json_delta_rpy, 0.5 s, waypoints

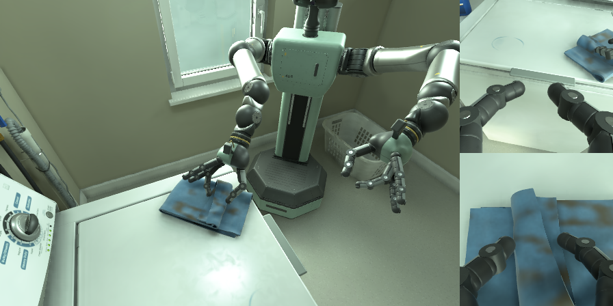R 903 -80 973, 81 -7 -58, 0 -99 12, 41, tips 0 -30 145, 23 103 129, 0 28 148, -23 100 132. L 827 235 1086, 73 -56 -38, -61 -79 0, 22, tips 0 20 145, 23 -103 129, 0 -19 147, -23 -101 131. Camera 1307 128 1537, -68 -29 -67, -37 93 -3

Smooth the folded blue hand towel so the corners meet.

{"right": {"position": {"x": 0.0, "y": -0.2, "z": 0.1}, "rotation": {"roll": 0.0, "pitch": -0.1, "yaw": 0.0}, "grip": 0.29, "thumb": {"thumb_x": 0.0, "thumb_y": 1.5, "thumb_z": -0.1}, "index": {"index_x": 0.0, "index_y": -0.1, "index_z": 0.1}, "middle": {"middle_x": 0.0, "middle_y": -1.9, "middle_z": -0.8}, "ring": {"ring_x": 0.0, "ring_y": 2.5, "ring_z": -2.1}}, "left": {"position": {"x": 0.0, "y": -0.2, "z": 0.1}, "thumb": {"thumb_x": 0.0, "thumb_y": 0.3, "thumb_z": 0.1}, "index": {"index_x": 0.0, "index_y": 0.3, "index_z": -0.5}, "middle": {"middle_x": 0.0, "middle_y": -0.5, "middle_z": 0.7}, "ring": {"ring_x": 0.0, "ring_y": -2.9, "ring_z": -2.9}}}
